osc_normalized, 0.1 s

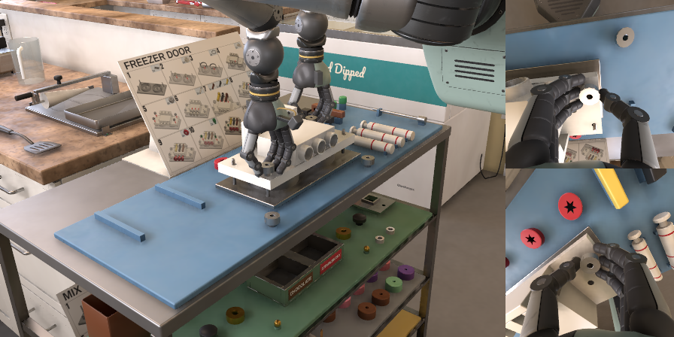R 543 -152 96, 0 0 -100, -55 -84 0, 24, tips 0 -21 145, 23 14 146, 0 21 147, -23 15 146. L 446 139 95, 0 0 -100, 20 98 0, 24, tips 0 21 145, 23 -16 146, 0 -20 147, -23 -17 146. Base. Camera -230 930 566, 61 -67 -42, -75 -66 -4

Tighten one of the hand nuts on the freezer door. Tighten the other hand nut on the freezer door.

[0.003, 0.002, 0.000, 0.001, 0.002, -0.356, 0.86, 0.000, 0.000, 0.000, 0.000, 0.000, 0.000, 0.000, 0.000, 0.000, 0.000, 0.000, 0.000, -0.001, -0.002, 0.005, 0.005, 0.015, -0.359, 0.86, 0.000, 0.000, 0.000, 0.000, 0.000, 0.000, 0.000, 0.000, 0.000, 0.000, 0.000, 0.000, 0.000, 0.000, 0.000]
